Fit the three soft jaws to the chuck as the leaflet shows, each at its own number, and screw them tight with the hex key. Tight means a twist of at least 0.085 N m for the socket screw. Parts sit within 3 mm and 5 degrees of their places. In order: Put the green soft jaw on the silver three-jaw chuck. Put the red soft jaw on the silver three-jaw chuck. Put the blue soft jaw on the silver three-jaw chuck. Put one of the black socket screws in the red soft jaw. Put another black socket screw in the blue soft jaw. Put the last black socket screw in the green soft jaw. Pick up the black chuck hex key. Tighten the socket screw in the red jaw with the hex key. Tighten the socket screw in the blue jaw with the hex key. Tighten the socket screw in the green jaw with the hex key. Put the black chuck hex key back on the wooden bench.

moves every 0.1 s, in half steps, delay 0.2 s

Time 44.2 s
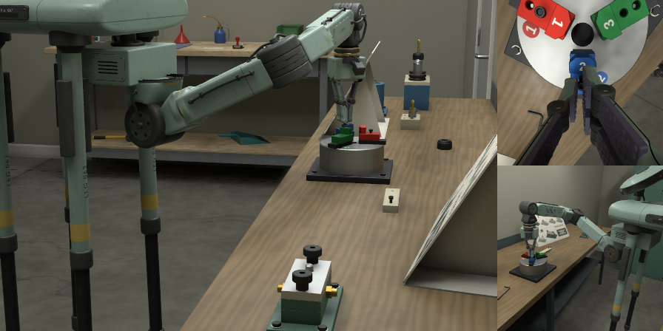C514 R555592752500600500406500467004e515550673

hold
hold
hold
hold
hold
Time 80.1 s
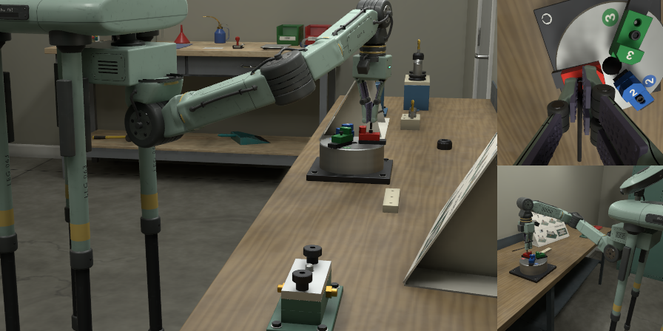C514 R569589737500600500405500532004e516558669

R506502502500380500500e499494504
R505498503501380498500e503502505
R505500505501378498500e501496504
R505502505500380500500e501498504
R503500505500380500500e507508506
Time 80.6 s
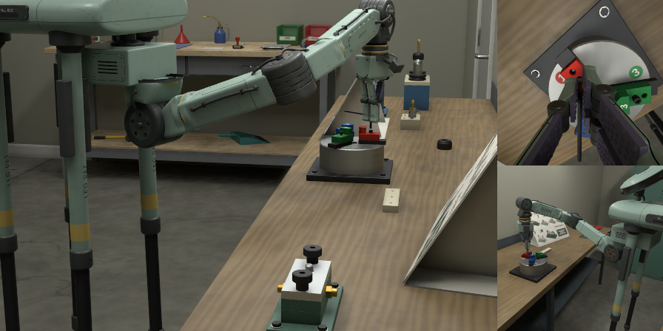C514 R570589737500600500429500429004e517558670

R500500506500378500500e501498504
R500502506500386500500e499494504
R499506504500426500500
R499514502500472500500
R500512500
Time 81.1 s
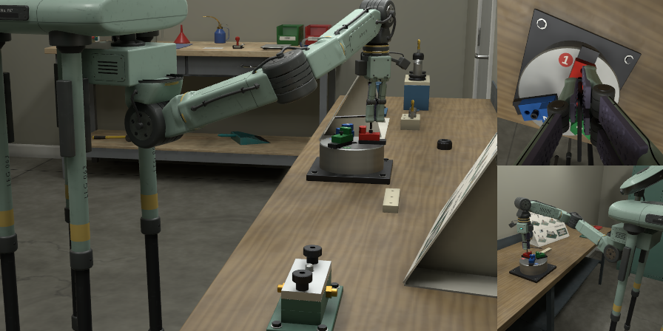C514 R571590739500600500528500404004e518558672

hold
hold
R501504496500548500500e495490497
R500504494500598500500
R500504492500622500500e487478493
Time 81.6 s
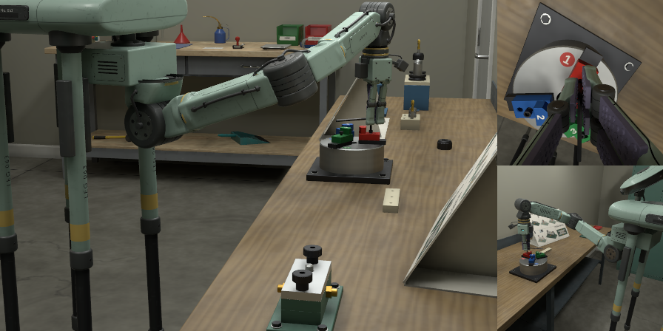C514 R571591739500600500528500404004e518559671

R498504493500622500500e487474495
R498504493499622502500e485472494
R495504495500624500500
R495504497500624500500e482470497
R495504497499622502500e488482497
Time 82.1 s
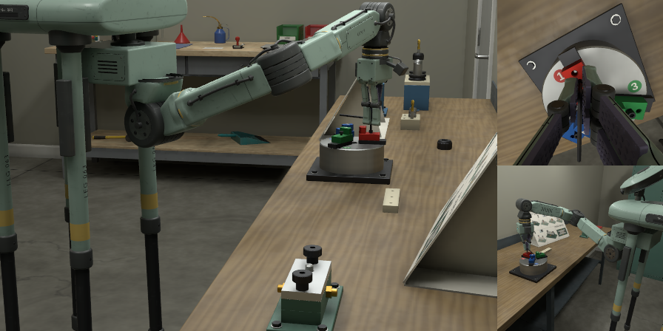C514 R571591737500600500430500429004e515553670

R494504498499622502500
R494502500499620502500e501504496
R494502500500622500500
R495502503500622500500e498500499
R495502505500624500500e502504501
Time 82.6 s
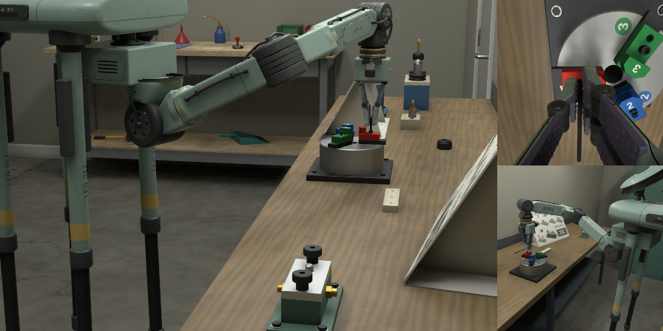C514 R569591737500600500405500530004e512549669

R497502505499622502500
R498502506502620501500e505504503
R498502506500622500500
R500502506500620500500e505506503
R502502507500620500500
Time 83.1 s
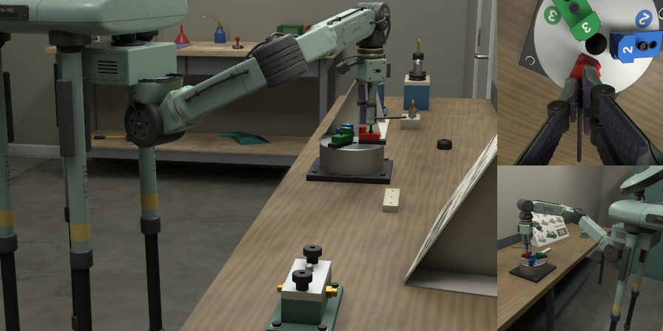C514 R568591738500600500484500599004e512549669

R503502505500622500500e505504505
R505502505500620500500
R505502503500618500500e503500505
R506502502500622500500e503504503
R506502500500618500500
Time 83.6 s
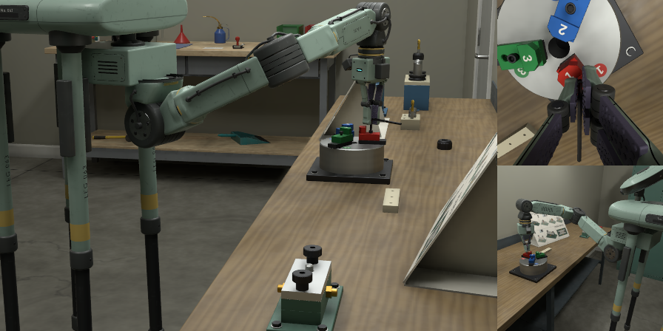C514 R568591740500600500581501558004e513549671

R506502500500610500500
R504494499500572500500
R500486500501520498500e493484502
R498486499501456498500e500498500
R494492500498406499500e509516498
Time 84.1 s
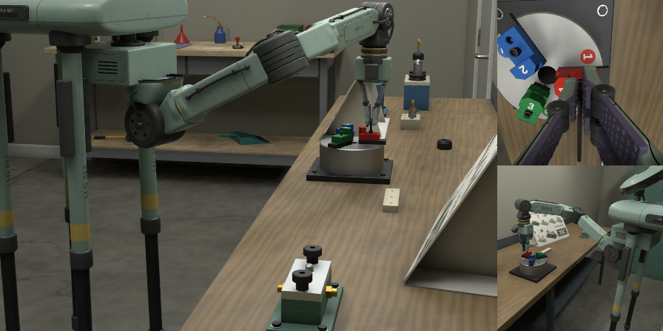C514 R570591740499600500597501477004e513547672

R494500498500384500500e514528495
R494502498500380500500
R495500497500380500500e510526494
R495500497498380499500e505512497
R495500495498376499500
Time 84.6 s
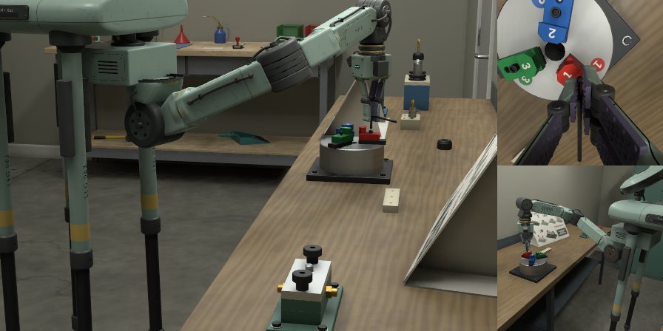C514 R568589739500600500580500560004e514552671

R498502493500376500500e509524496
R500502492499378502500
R502500492500380500500e508520500
R503500495500380500500e499498498
R503500495498380499500e497496497
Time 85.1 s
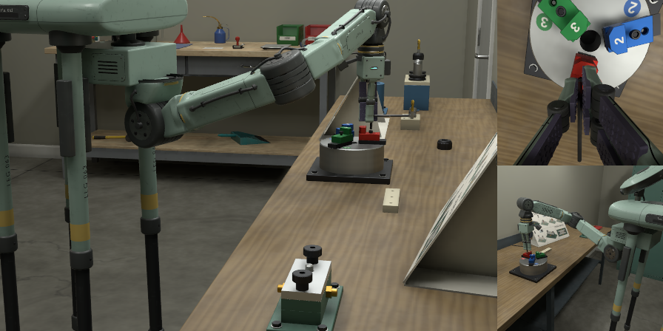C514 R568589738500600500481500598004e516557669

R503500497500380500500e498496499
R505502497500380500500e498496499
R507500498500378500500e502504501
R506498500500380500500e501502502
R506500502500380500500e499496504
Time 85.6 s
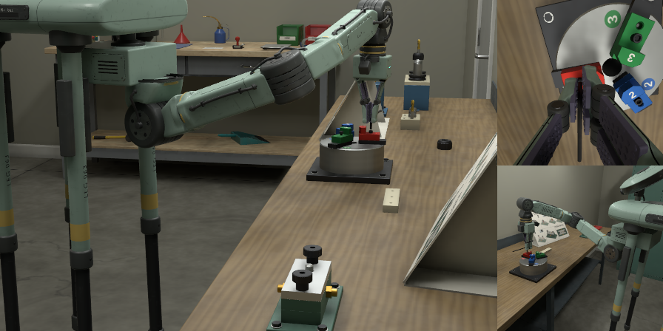C514 R569590737500600500404500527004e516557669

R508500502501378498500
R505500503501380498500e507506506
R505502503500380500500e501494504
R503500505500378500500e502496507
R502500507500378500500e502496507
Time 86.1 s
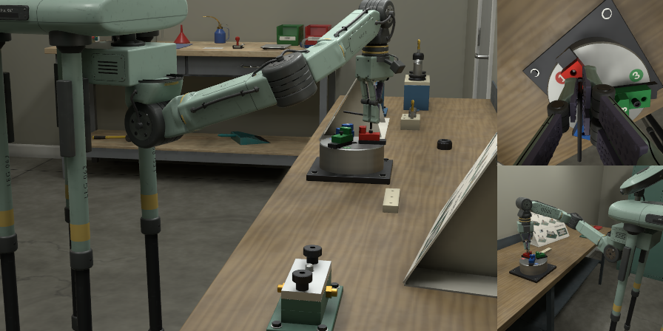C514 R571590737500600500432500426004e517559670

R500500506500380500500e499494504
R500500506500386500500
R499508504500428500500
R499516502500482500500e501508496
R501512498500544500500e495492495
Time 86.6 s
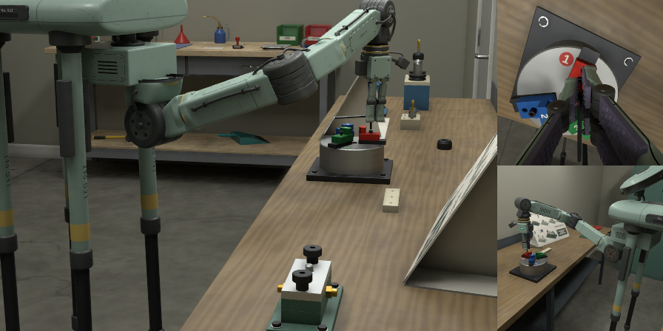C514 R571590739500600500530500405004e518558672

R502502494500592500500e489482493
R500502492500618500500
R498502493500620500500e486476492
R498502493500620500500
R495502495499620502500
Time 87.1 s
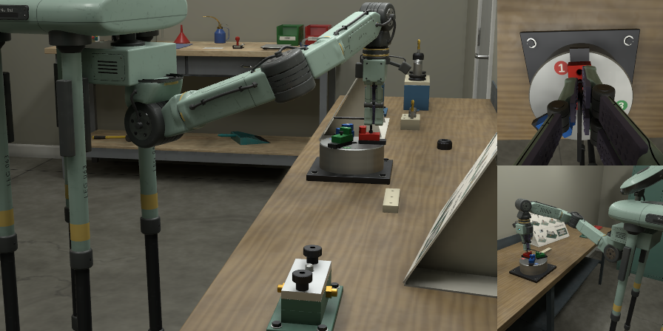C514 R571591738500600500468500405004e517557670

R495502497499624502500
R495502497499622502500e488476499
R494502498500622500500
R494502500498622499500e494492498
R493502502498620501500
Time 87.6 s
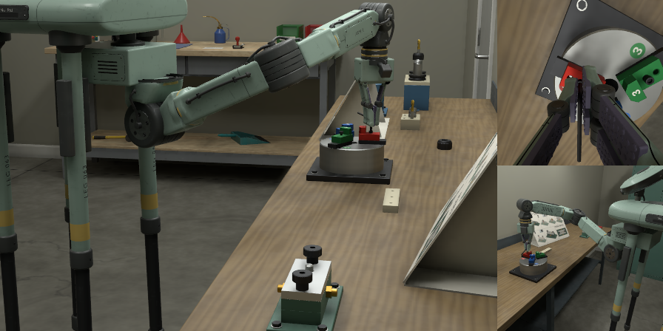C514 R570591737500600501401500486004e513551669

R495502503499622502500e502502501
R495502503500622500500
R497502505500620500500e502506499
R498502506500622500500
R498502506500622500500e501502502
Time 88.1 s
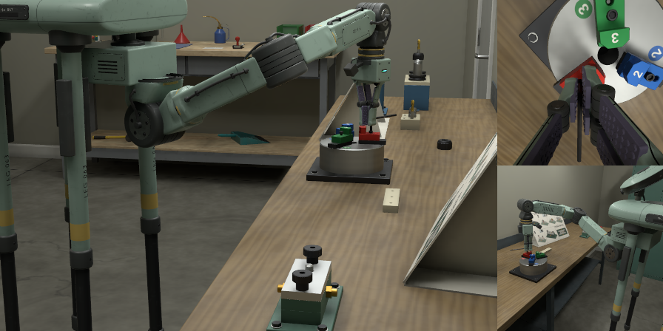C514 R568591737500600500443500582004e512549669

R500502506500624500500
R502502507500622500500e501498504
R503502505500620500500e505506503
R505502505500620500500
R505502503500622500500e505508503
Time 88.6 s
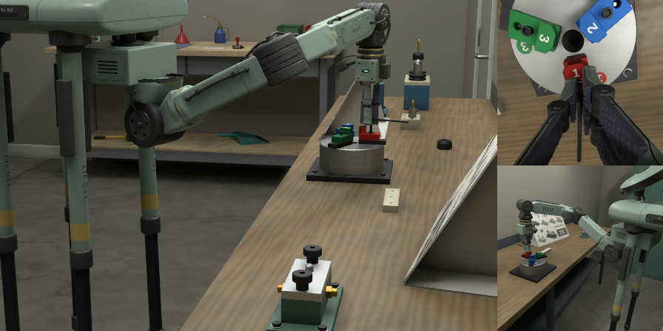C514 R568592739500600499547500588004e513549670

R506502502500622500500
R506502500500622500500
R506502500500614500500e488472507
R504502499501574498500
hold
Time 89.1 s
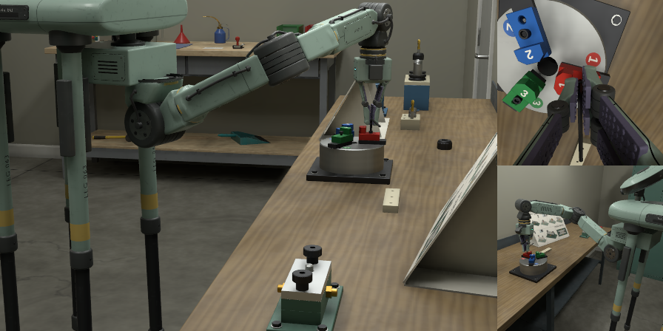C514 R569592740499600500600501497004e513548672

hold
R501502498500502500500
hold
R500502500500498500500
R500502500500486500500
R498496499500470500500
R498472501501456498500
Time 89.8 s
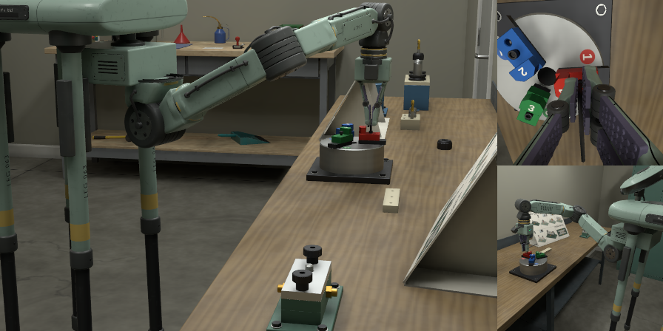C514 R570592740500600500597500476004e512546672

R495448503501444498500
R492456506500420500500e504498509
R490480508498398501500e509510506
R490496508498386501500e514522504
R489498510500388500500e515528500
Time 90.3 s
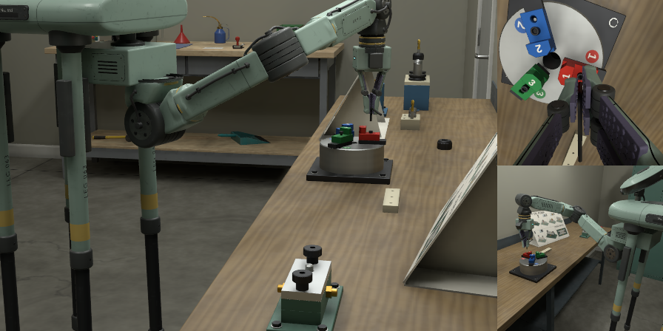C514 R569584740500600500598500521004e513546673

R489500510500386500500e513526499
R490500508500384500500e514522504
R490500508500384500500e514526504
R490500508500386500500e514526504
R489500510500384500500e504508501
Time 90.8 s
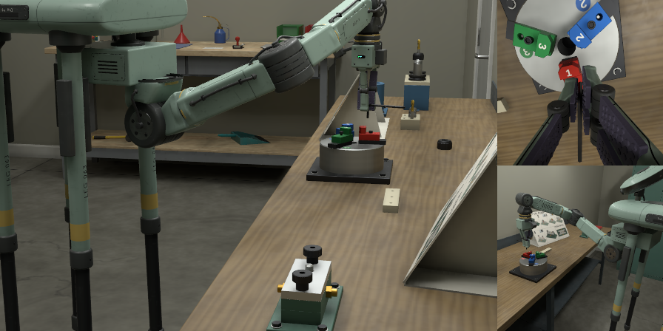C514 R566583743500600500530500595004e516552673

R489500510500386500500e499496502
R490500508498386499500e503506503
R490500508500386500500e499498502
R490502508500386500500e499494502
R488500507500384500500e502502501
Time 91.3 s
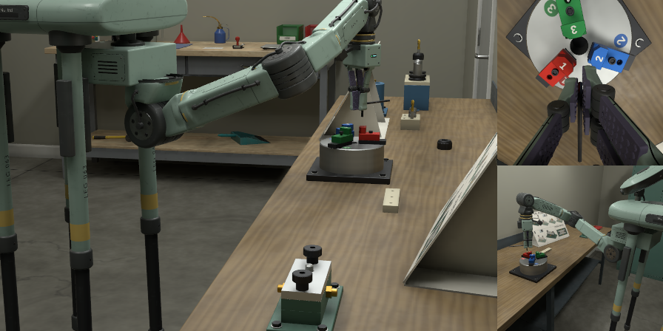C514 R563583745500600500433500574004e518555674

R487500509500384500500e501498502
R489500510500384500500e501502502
R490498508500384500500e499496502
R490500508500386500500e499498502
R490500508500388500500e503504503
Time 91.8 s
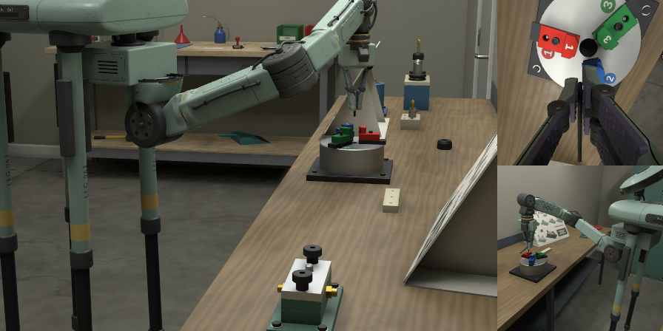C514 R560583747500600500402500478004e518555674

R489500510500384500500e499498502
R489500510500386500500e501502502
R490500508500384500500e498494501
R490500508500384500500e501500502
R490500508500394500500e507510504
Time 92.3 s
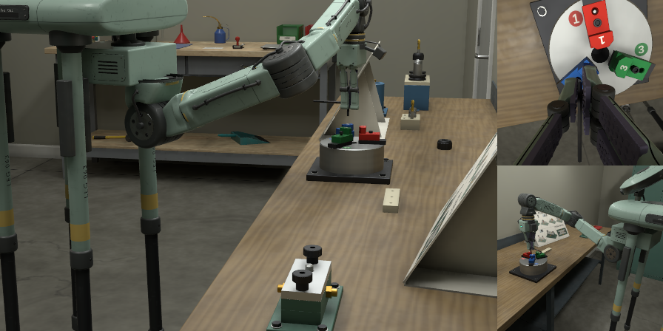C514 R557583749500600500470500405004e518555675

R494500507500430500500e507514504
R499500502
hold
hold
R499510502500478500500e495490497
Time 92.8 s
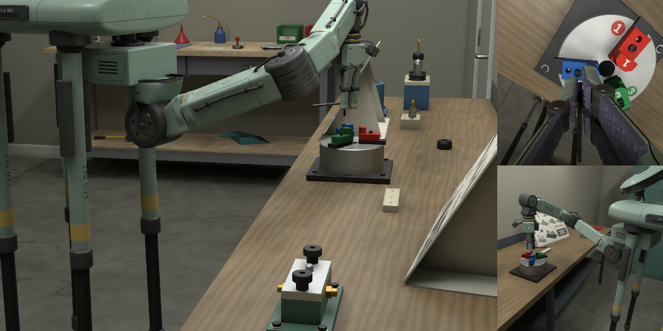C514 R556583751500600500541500409004e519556676

R498522506500456500500e495494495
R500526508500448500500e502508499
R500524508501452502500e510520503
R499518504499470502500
R499514502500490500500
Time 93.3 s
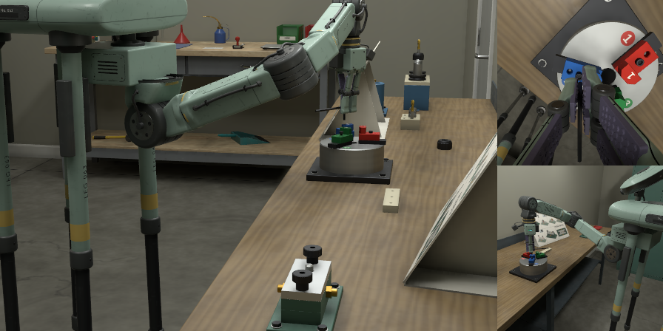C514 R555587752500600500562500422004e518556675

R500512500
R501510498
R500506500500500500500
hold
hold
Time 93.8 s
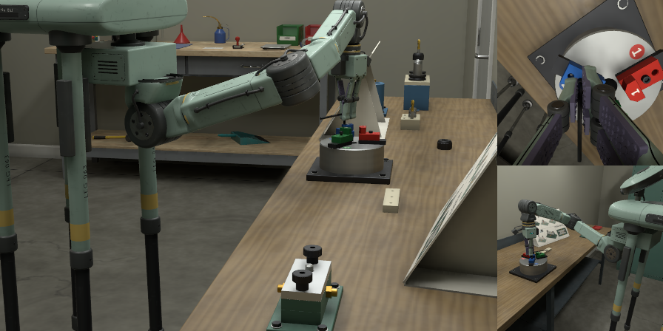C514 R555591752500600500572500431004e520559675

R501504498500548500500
R503504495500594500500e487476493
R502504494500616500500
R502502494500616500500e482466491
R500502494500620500500e479462492
R498502493499620502500e477462494
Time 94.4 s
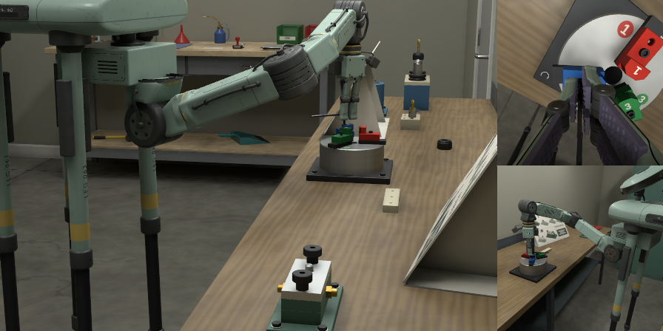C514 R556591752500600500528500404004e518555674

R498502493499616502500e489484495
R495502495499616502500
R495502497500616500500e502506494
R495502497498616499500
R494502498499616502500e502506499
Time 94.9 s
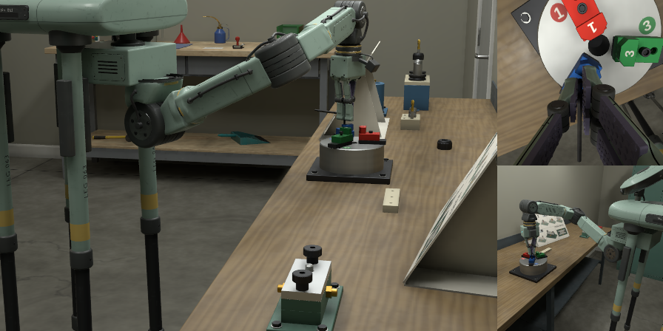C514 R555591750500600501429500430004e513549672

R494502498499620502500
R494502500500616500500e501504498
R493502502500618500500
R495502503500616500500e502504501
R495502505499616502500e504506501
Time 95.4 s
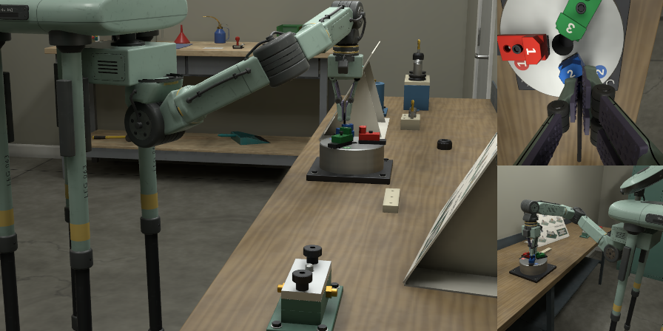C514 R554591750500600500404500528004e513549671

R497502505499616502500e505508503
R497502505500618500500e501498504
R498502506500618500500e503502503
R500502506500618500500
R502502507500616500500e505504505
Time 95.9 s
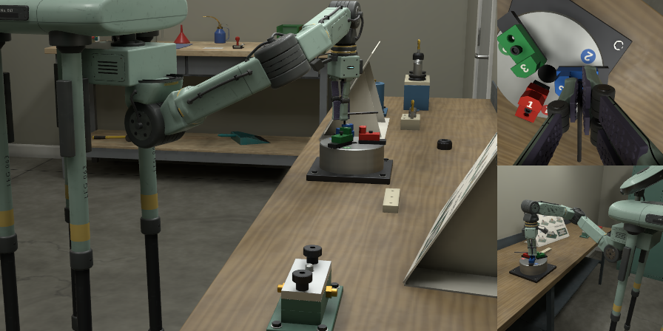C514 R553591751501600500488500599004e514549672

R503502505500618500500
R505502505502618501500e505506503
R505502503502618501500e503502503
R505502503500616500500e503506503
R506502502500610500500
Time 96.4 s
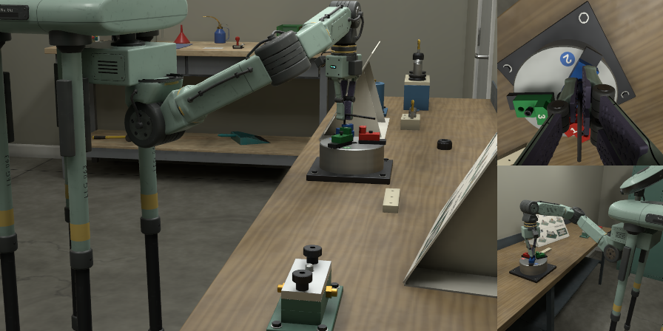C514 R553591752500600500575500566004e514548673

R504494501500568500500
R500486500500518500500
R496486499500456500500
R494494498500406500500e513526497
R494500498500384500500e515530498
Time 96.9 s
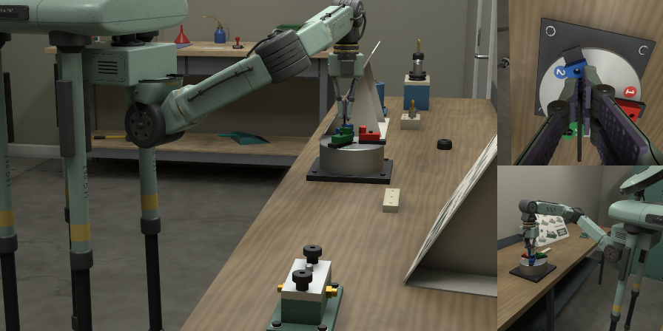C514 R554590753500600500600500502004e514547674

R495500497500380500500e511522499
R497500495500380500500
R498500493500380500500e513530499
R498502493500380500500e507518498
R500500494498380499500e499504496
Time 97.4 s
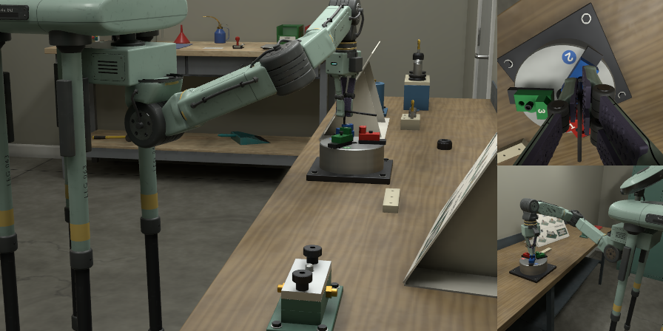C514 R553589752500600500554500584004e517554673

R502500494500378500500e497498495
R502500494500378500500e497498495
R503500495500378500500e501506496
R505500495500380500500e499500498
R507500498500378500500e500502500
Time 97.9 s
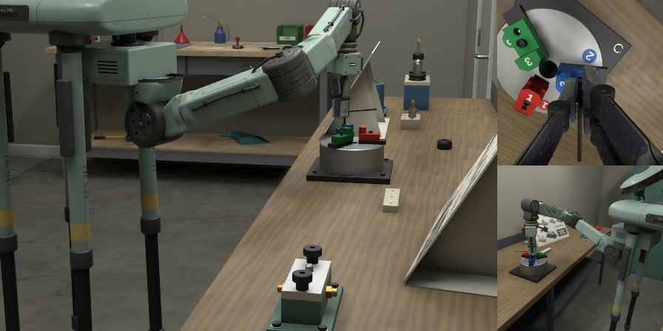C514 R553589750500600500449500586004e517557672

R507500498501380498500e498496499
R506500500501378498500e502506501
R506500500500378500500e499496502
R505502503500378500500e503502505
R505500503500380500500e501498504
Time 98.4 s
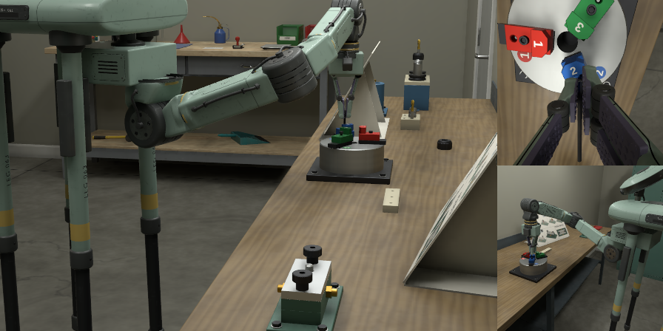C514 R554589749500600500400500494004e518557672

R505500505500378500500e503500505
R505500505500378500500e505504505
R502500507501380498500e501498504
R500502506500378500500e503504505
R498500506500376500500e499494504
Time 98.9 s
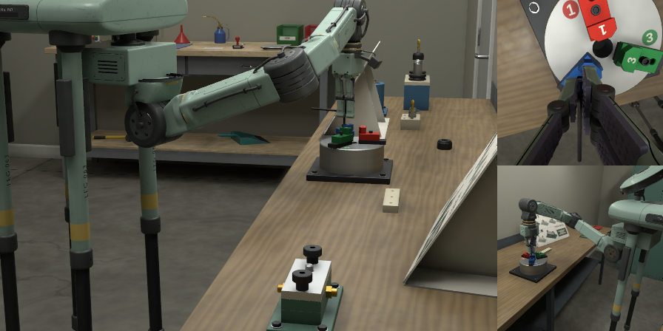C514 R556589751500600500461500408004e518557674

R498502506500388500500e501500502
R499506504500430500500
R499512502500478500500
R501512498500544500500e494494492
R502506494500594500500e486476490
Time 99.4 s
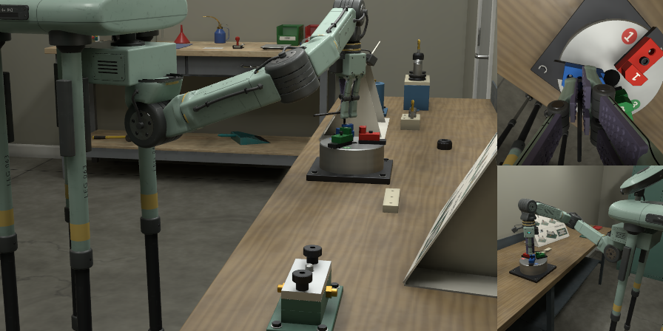C514 R556590752500600500554500416004e519558675

R502502494500616500500
R500502492500624500500
R498502493500624500500
R496502493500622500500e481468493
R495502495499620502500
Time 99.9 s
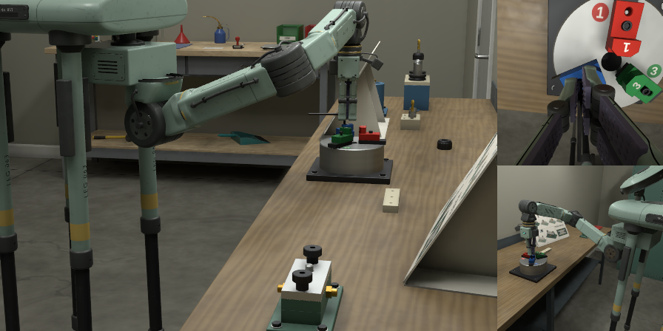C514 R556591751500600500481500402004e516554673

R495502497499620502500e491488496
R495502497499622502500e503510497
R492502498500620500500
R494502500500624500500e501502498
R493502502499624502500
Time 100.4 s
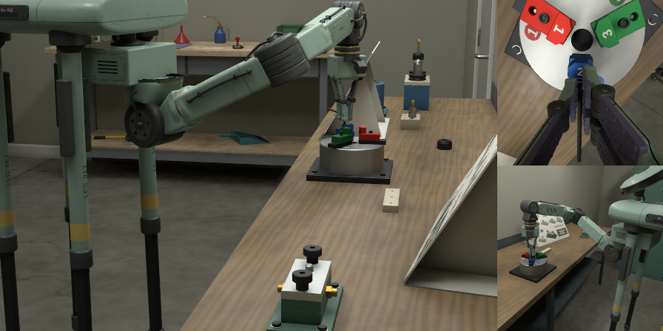C514 R555591750500600500404500472004e514549671

R493502502499622502500e504506501
R495502505500620500500
R495502505500624500500e503504503
R497502505501622502500e503504503
R498502506501620502500e505506505
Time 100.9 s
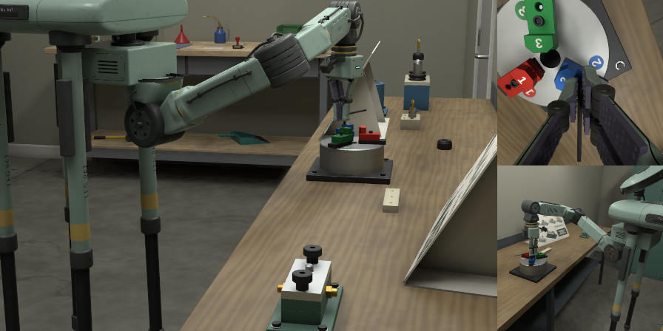C514 R553591750501600500433501574004e513548671

R500502506500622500500e502498507
R500502506500620500500e504500507
R502502507500620500500e507506506
R505502505500624500500e505504505
R505502503500624500500e505504505
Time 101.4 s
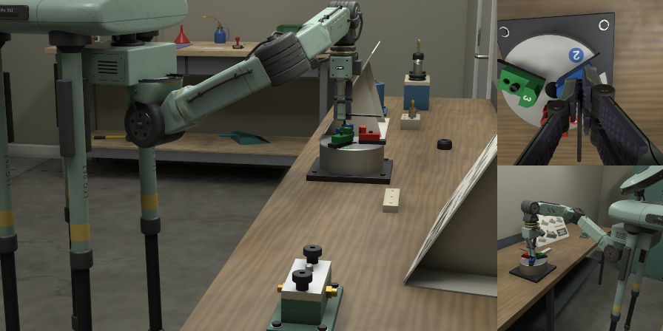C514 R553591752501600500535500594004e514549672

R506502502502620501500
R506502502502614501500
R504502501500574500500
hold
hold
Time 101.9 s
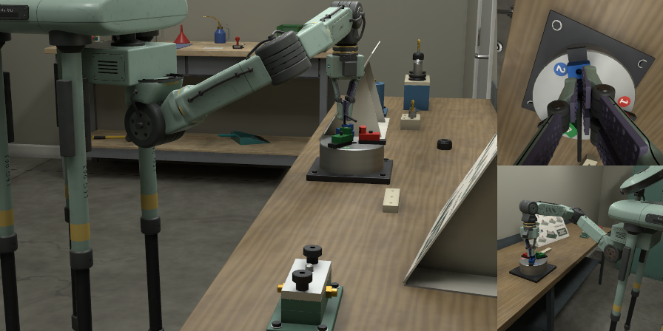C514 R554591753500600500599500512004e514547674

R500502500500500500500
hold
hold
R500492500
R500486500500490500500
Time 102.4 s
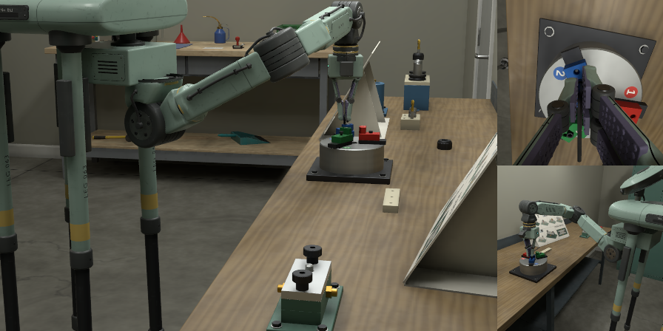C514 R554591753500600500600500499004e513546674

R496486499500450500500
R494494498500406500500
R494500498500384500500e519540497
R495502497500378500500
R495500495498378499500e516536500
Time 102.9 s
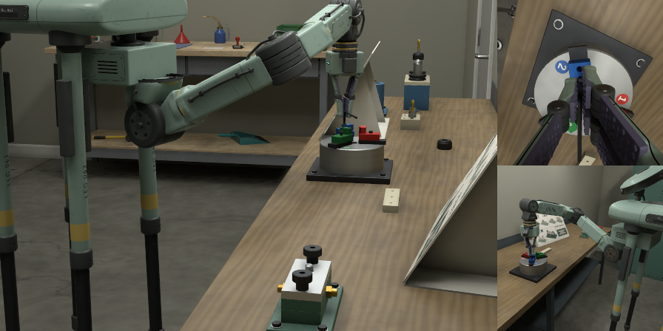C514 R553589753500600500590500543004e516552673

R497500495498380499500e512528501
R498500493499382502500e501504498
R500502494499382502500e499504496
R502500492500380500500e495494495
R502500494500378500500e499502496
